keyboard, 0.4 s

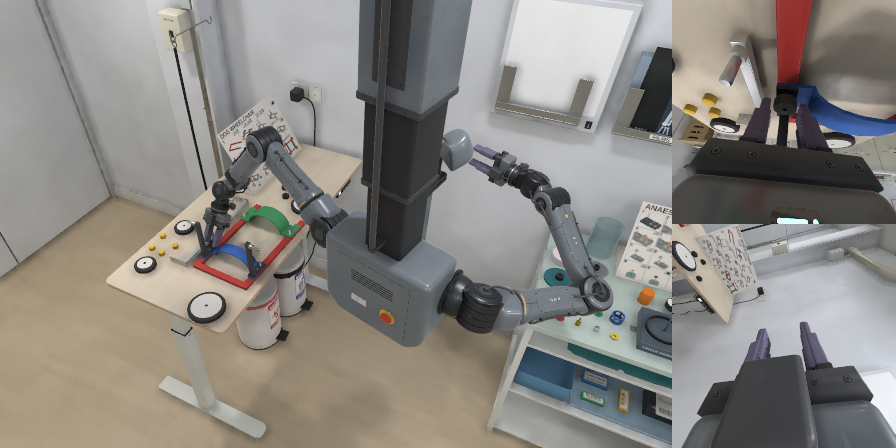R 447 893 1354, -71 -6 70, 6 -100 -3, 44. L -480 1291 1380, -29 87 -40, 81 0 -59, 37. Base. Camera 2228, 0 66 75, 100 1 0

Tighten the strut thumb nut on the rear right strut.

L> d1 q42 x13
